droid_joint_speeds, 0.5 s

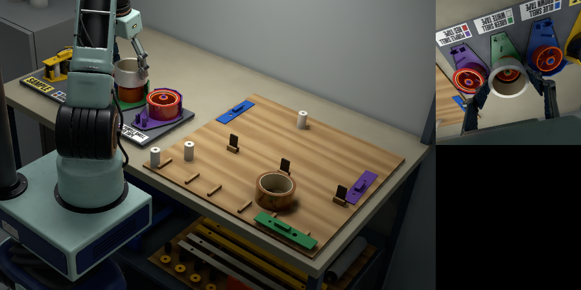R joints -37 35 5 90 -13 48 48, 498 349 121, 19 1 -98, -1 100 0, 94. Torso joints 352. Base. Camera -630 -768 954, 67 47 -57, 61 -79 7

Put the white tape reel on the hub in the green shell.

[-0.02, 0.13, -0.03, 0.06, -0.03, -0.19, 0.04, 0.39, 0.000, 0.000, 0.000, 0.000]
